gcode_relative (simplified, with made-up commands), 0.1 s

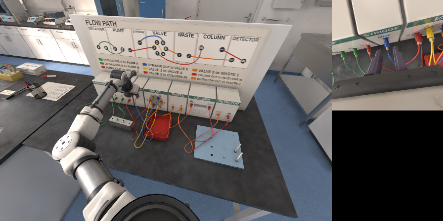R 956 53 137, 46 -21 -86, -41 -91 0, 26. Base. Head -11 44. Camera 251 -16 659, 71 -13 -69, -19 -98 0

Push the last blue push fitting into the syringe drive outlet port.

G91 G1 X-19.7 Y9.7 Z5.7 A-0.1 B-0.8 C0.8 S26.0
